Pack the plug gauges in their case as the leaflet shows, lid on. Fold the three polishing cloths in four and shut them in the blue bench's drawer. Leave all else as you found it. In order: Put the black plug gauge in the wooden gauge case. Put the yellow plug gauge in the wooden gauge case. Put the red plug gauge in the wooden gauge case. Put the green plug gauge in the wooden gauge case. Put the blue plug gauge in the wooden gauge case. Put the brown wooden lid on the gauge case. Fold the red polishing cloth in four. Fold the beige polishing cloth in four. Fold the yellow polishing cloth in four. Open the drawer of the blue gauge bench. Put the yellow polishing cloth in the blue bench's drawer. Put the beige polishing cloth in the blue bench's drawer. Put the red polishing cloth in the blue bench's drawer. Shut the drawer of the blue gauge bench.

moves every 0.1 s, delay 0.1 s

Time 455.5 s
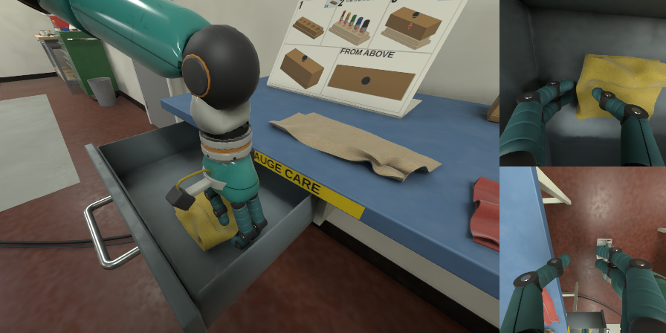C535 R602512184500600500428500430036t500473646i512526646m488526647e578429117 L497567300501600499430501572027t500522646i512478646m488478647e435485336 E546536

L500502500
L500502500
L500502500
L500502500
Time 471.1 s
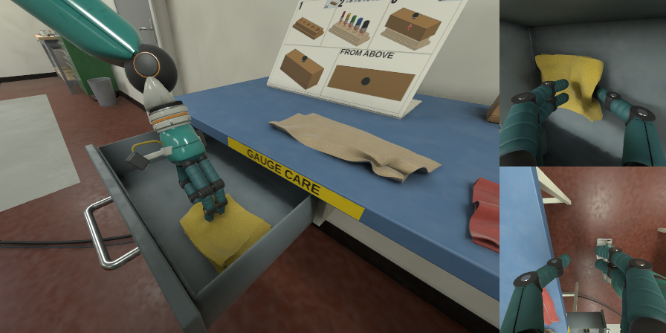C535 R602512184500600500428500430036t500473646i512526646m488526647e578429117 L484565313531590469437544564042t500530645i512471647m488471647e409465329 E546536

L497500503504500504500
L497499503505500505500
L498499503506500506500
L498498503506500505500
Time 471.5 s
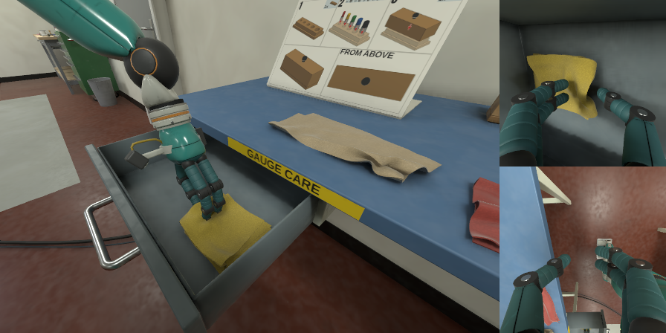C535 R602512184500600500428500430036t500473646i512526646m488526647e578429117 L483565314524594475435534567042t500530645i512471647m488471647e410464329 E546536

L498497503506500505500
L498496503506500505500
L498493503506500505500
L498488503506500505500
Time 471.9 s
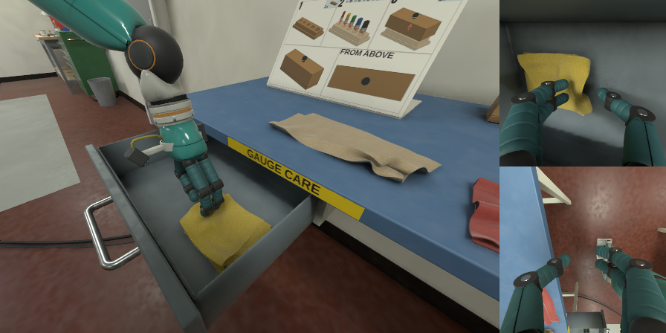C535 R602512184500600500428500430036t500473646i512526646m488526647e578429117 L482564315517597483432524570042t500530645i512471647m488471647e411464330 E546536

L499483503505500505500
L500480502505500505500
L500480501504500505500
L502480501503500504500
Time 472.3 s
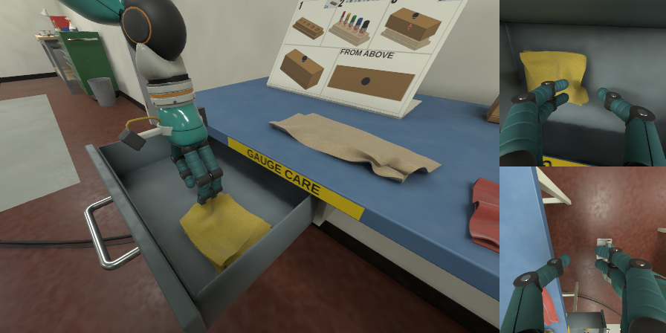C535 R602512184500600500428500430036t500473646i512526646m488526647e578429117 L481555316510599491431513571042t500530645i512471647m488471647e411460330 E546536

L503480500503500503500
L504480500503500503500
L505480500503500503500
L506479499503500503500
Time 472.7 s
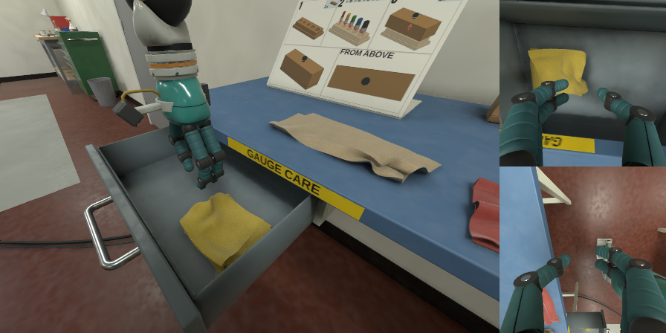C535 R602512184500600500428500430036t500473646i512526646m488526647e578429117 L483547316505600495431507572042t500530645i512471647m488471647e412457330 E546536

L506479499503500502500
L507481498502500502500
L506484499502500502500
L505487499502500502500
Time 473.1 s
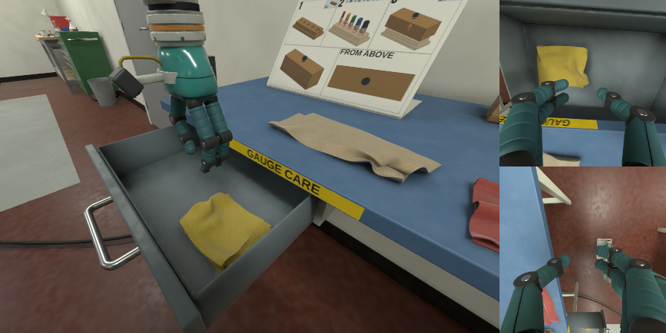C535 R602512184500600500428500430036t500473646i512526646m488526647e578429117 L485538315502600499430502572042t500530645i512471647m488471647e415456331 E546536

L504492499
hold
hold
L500500500
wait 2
L504494501
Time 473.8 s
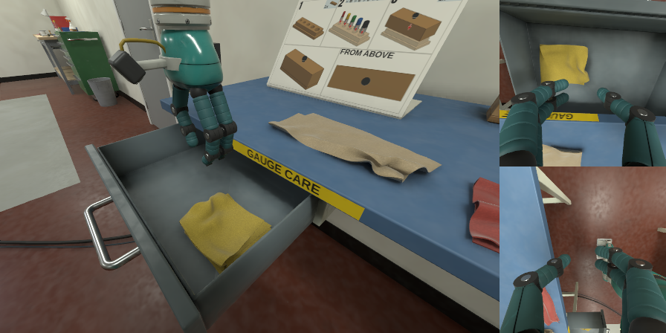C535 R602512184500600500428500430036t500473646i512526646m488526647e578429117 L486536315501600500430501572042t500530645i512471647m488471647e416456332 E546536

L510487502
L516481503500501500500
L521478505500502501500e518497507
L526479506500502501500
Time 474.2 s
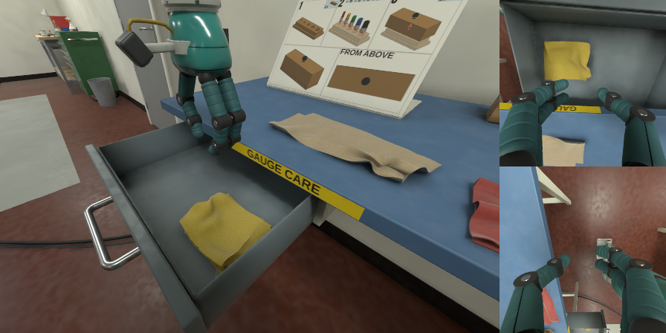C535 R602512184500600500428500430036t500473646i512526646m488526647e578429117 L491530316501600499431501573042t500530645i512471647m488471647e421455333 E546536

L530482507500502500500
L533486508500502500500
L534488509500502500500
L535490510
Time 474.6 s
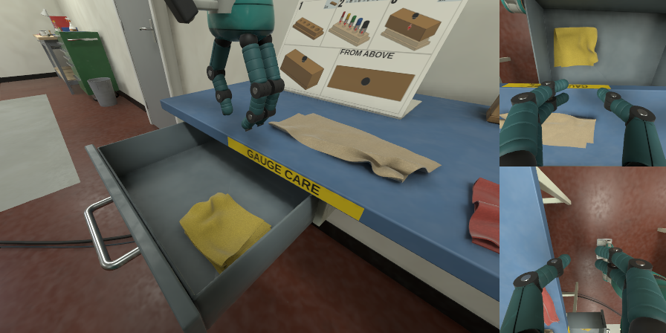C535 R602513184500600500428500430036t500473646i512526646m488526647e578429117 L505522319500600499434501575042t500530645i512471647m488471647e433457337 E546536

L536491511500501500500
L537492511501502500500
L539493511
L540494512501501500500
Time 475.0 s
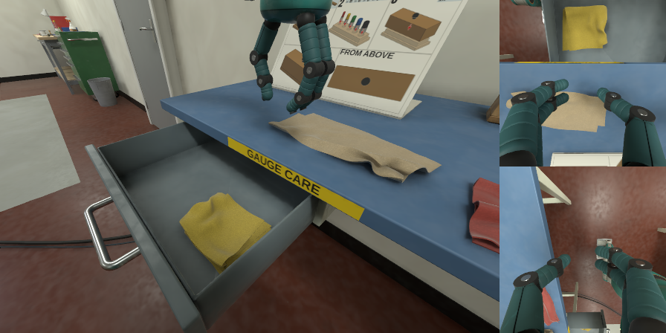C535 R602513184500600500428500430036t500473646i512526646m488526647e578429117 L520518323500600499436501576042t500530645i512471647m488471647e449460339 E546536

L540495513500502500500e537500499
L539496513
L536497512501501499500
L528498509501501499500
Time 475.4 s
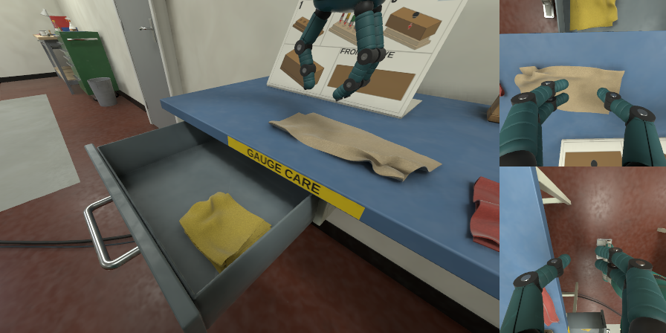C535 R602512184500600500428500430036t500473646i512526646m488526647e578429117 L538516329500600498437501578042t500530645i512471647m488471647e465460338 E546536

L520500506
L510500504
L503500501
hold
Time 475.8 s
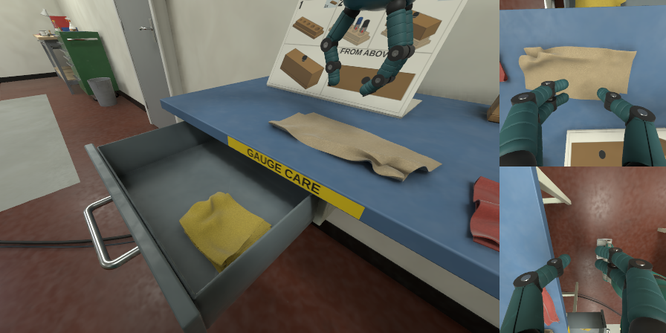C535 R602512184500600500428500430036t500473646i512526646m488526647e578429117 L545516331500600499438501578042t500530645i512471647m488471647e470461337 E546536

hold
hold
L500505500500501500500
L501510500
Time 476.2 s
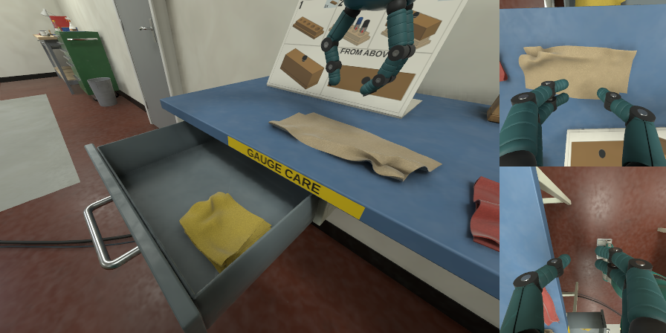C535 R602512184500600500428500430036t500473646i512526646m488526647e578429117 L545516331501600499438501578042t500530645i512471647m488471647e470461337 E546536

L501516499
L501520498500501500500
L501524497
L501526497
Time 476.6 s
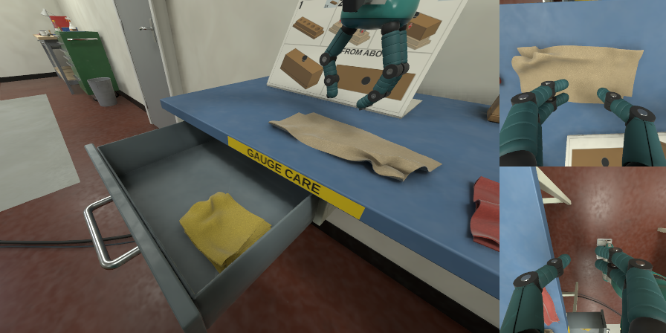C535 R602512184500600500428500430036t500473646i512526646m488526647e578429117 L545523330501600499439501579042t500530645i512471647m488471647e470466337 E546536

L500526498
L500523499
L500517499500501500500
L500512499
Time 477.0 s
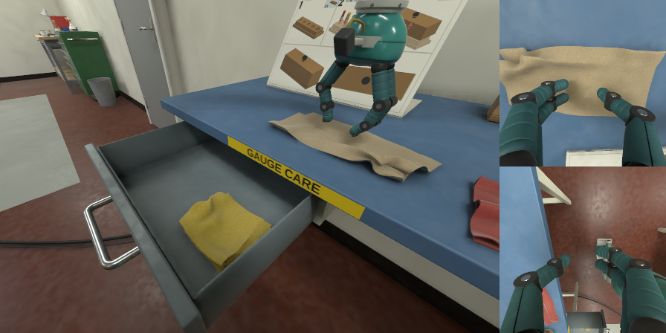C535 R602512184500600500428500430036t500473646i512526646m488526647e578429117 L546534330500600499439501579042t500530645i512471647m488471647e471471336 E546536

L500506500
L500502500
hold
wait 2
L500502500
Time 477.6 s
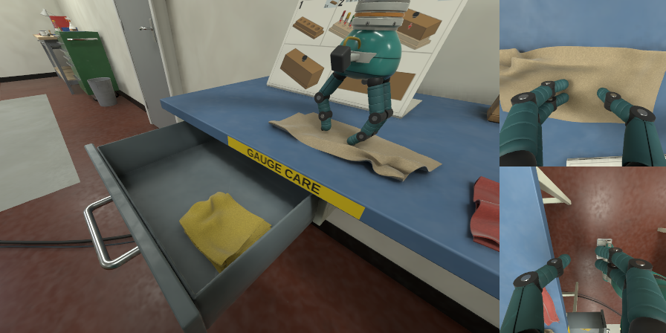C535 R602512184500600500428500430036t500473646i512526646m488526647e578429117 L546536330500600499439501580042t500530645i512471647m488471647e471472336 E546536

L500503500
L500504500
L500504500
L500504500
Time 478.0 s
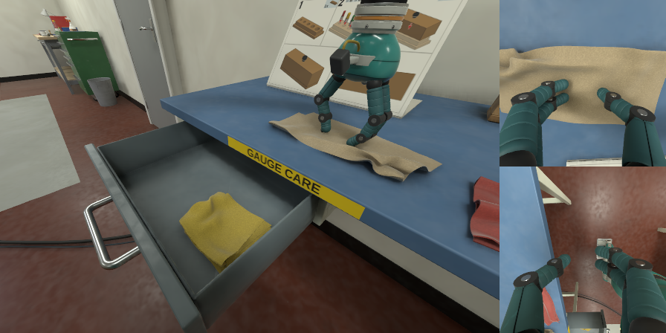C535 R602512184500600500428500430036t500473646i512526646m488526647e578429117 L546537330501600499439501580042t500530645i512472646m488472646e471472336 E546536

L500504500
hold
Lm500499501
Lm500498501
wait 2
Lt500495500i500504501m500504501
hold
Li500504500
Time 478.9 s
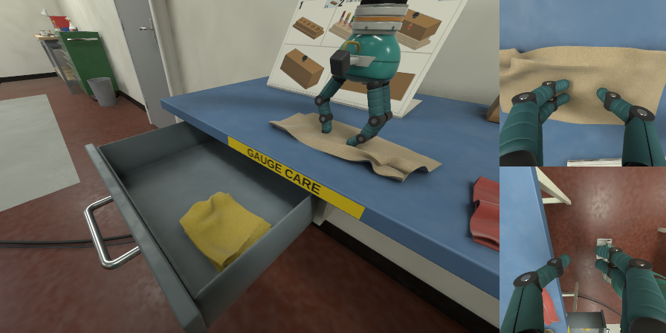C535 R602512184500600500428500430036t500473646i512526646m488526647e578429117 L546537329501600498440502580036t500527645i512474647m488474646e471472336 E546536

Lt500495500i500505500m500505500
Li500505500m500505500
Lt500495500m500505500
Lt500495500i500504500m500504500
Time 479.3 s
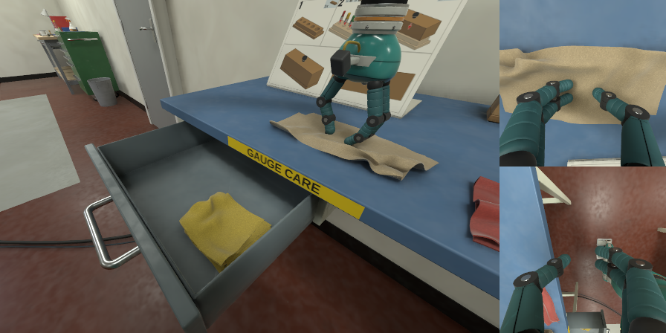C535 R602512184500600500428500430036t500473646i512526646m488526647e578429117 L546537329501600498439502580026t500522645i512479646m488479646e471472336 E546536

Lt500495500i500504500m500504500
Lt500495500i500504500m500504500
Lt500495500i500504500
Lt500495500i500504501m500504501
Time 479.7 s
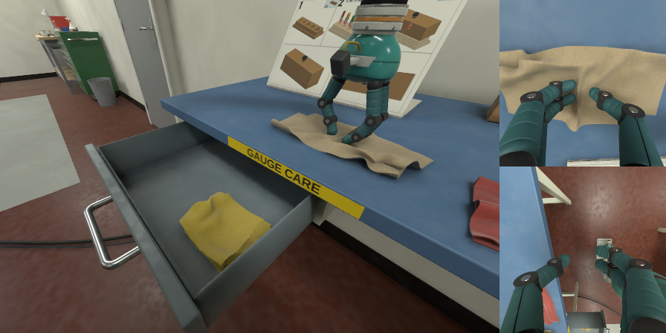C535 R602512184500600500428500430036t500473646i512526646m488526647e578429117 L546537329501600499439502580017t500517646i512483646m488483646e471472336 E546536

Lt500495500
Lt500494499i500504500m500504500
Lt500494500i500506500m500506500
Lt500499500
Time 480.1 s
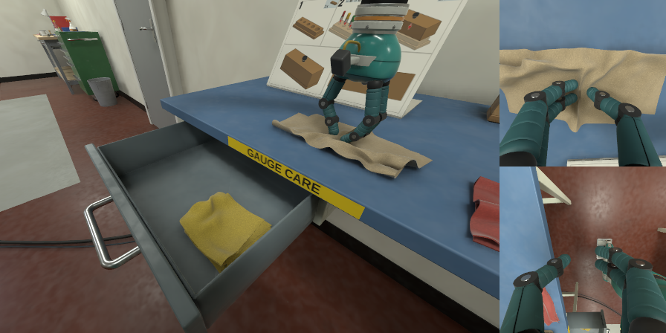C535 R602512184500600500428500430036t500473646i512526646m488526647e578429117 L546537330501600499439501580011t500514646i512486647m488486647e471472336 E546536

Li500505500m500505500
Lt500500499i500506500m500506500
Li500506500m500506500
Li500506500m500506500
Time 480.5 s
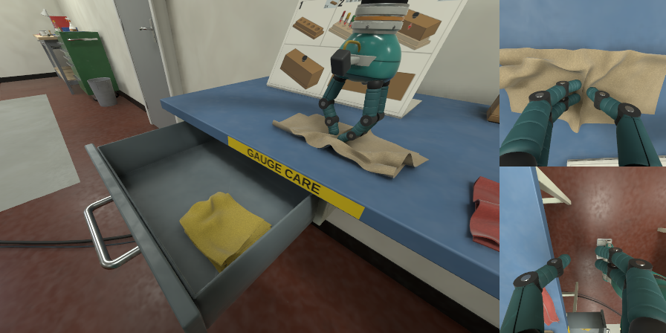C535 R602512184500600500428500430036t500473646i512526646m488526647e578429117 L546537330501600499439501580006t500515646i512492647m488491647e471472336 E546536

Li500506500m500506500
Li500506500m500506500
Li500506499m500507499
L498504501t500491497i500507497m500507497
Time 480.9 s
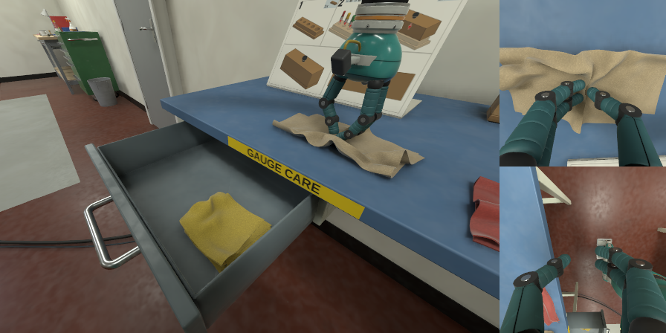C535 R602512184500600500428500430036t500473646i512526646m488526647e578429117 L546537329501600499439501580002t500515646i512497648m488495648e471472336 E546536

Lt500483493i500512493m500512493
Lt500477489i500517491m500516491
Li500516491
hold
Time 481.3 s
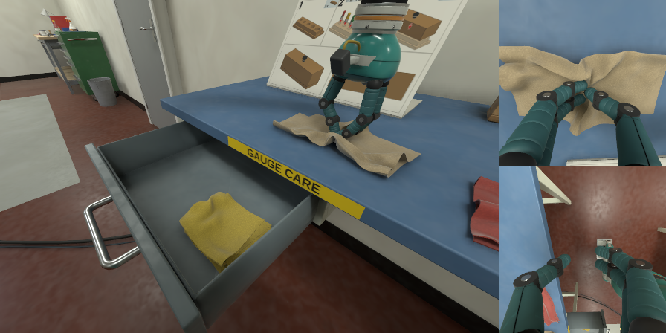C535 R602512184500600500428500430036t500473646i512526646m488526647e578429117 L546537330501600499439501580000t500511645i512499646m488498646e471472336 E546536

hold
hold
hold
L500505500
hold
L499504501
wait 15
L500500500
hold
L499497501
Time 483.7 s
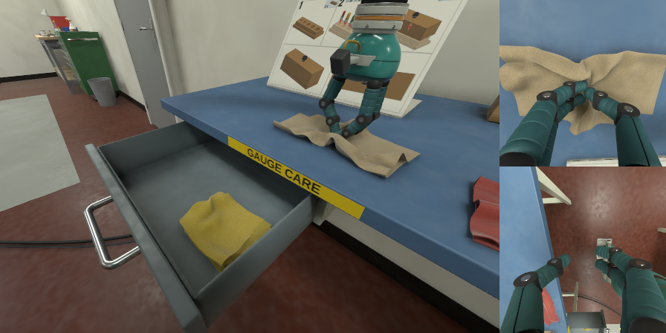C535 R602512184500600500428500430036t500473646i512526646m488526647e578429117 L546537329501600499439501580000t500511644i512500646m488498646e471472336 E546536

L499493501
L500489500
L500487500500499500500
L500487500
